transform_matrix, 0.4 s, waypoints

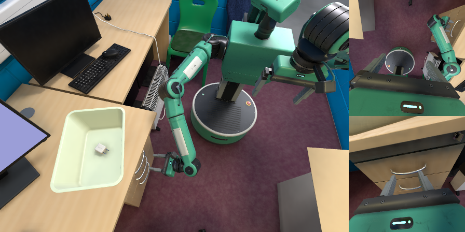R 727 -409 119, 0 -93 -38, -100 0 0, 60. L 577 -36 611, 0 0 -100, 0 -100 0, 110. Camera 957 -267 1009, -51 -10 -86, -23 97 2
right matrix: 0.001 -1.000 0.005 0.727 -0.376 -0.005 -0.927 -0.409 0.927 -0.001 -0.376 0.119; gripper: 0.060
left matrix: 1.000 0.000 -0.002 0.577 0.000 -1.000 0.002 -0.036 -0.002 -0.002 -1.000 0.611; gripper: 0.110

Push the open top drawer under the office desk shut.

done
